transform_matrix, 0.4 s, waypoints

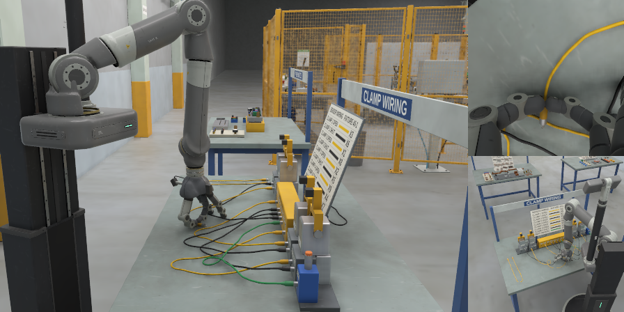R 290 273 856, 0 2 -100, 22 98 2, 0, tips 0 -14 157, 30 116 165, 0 9 159, -30 113 166. Base. Camera 933 -948 1409, -37 90 -22, 92 38 0
matrix: -0.976 0.217 0.004 0.290 0.217 0.976 0.015 0.273 -0.001 0.016 -1.000 0.856; gripper: 0.000; thumb: 0.000 -0.014 0.157; index: 0.030 0.116 0.165; middle: 0.000 0.009 0.159; ring: -0.030 0.113 0.166
base: 0.000 0.000 0.000

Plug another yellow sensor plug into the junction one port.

matrix: -0.974 0.220 -0.055 0.278 0.216 0.974 0.073 0.274 0.069 0.059 -0.996 0.861; thumb: 0.000 -0.011 0.155; index: 0.030 0.108 0.170; middle: 0.000 0.003 0.155; ring: -0.030 0.104 0.171
base: 0.000 0.000 -0.001
